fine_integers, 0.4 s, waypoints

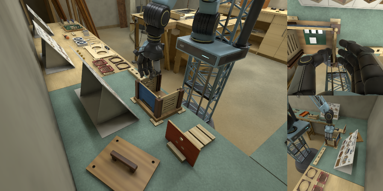R 553 116 154, 1 -9 -100, 3 -100 9, 16, tips 0 -21 176, 30 19 178, 0 19 178, -30 19 178. Base. Camera 949 692 554, -42 -67 -62, -85 52 2
55322,11606,15388,30483,476,174,1648,0,-2122,17569,3034,1930,17843,0,1855,17818,-3034,1883,17783,0,0,0

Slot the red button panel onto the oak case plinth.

55306,11504,18494,30477,470,136,1684,0,-2140,17565,3034,1943,17838,0,1842,17809,-3034,1896,17778,12,-1,0
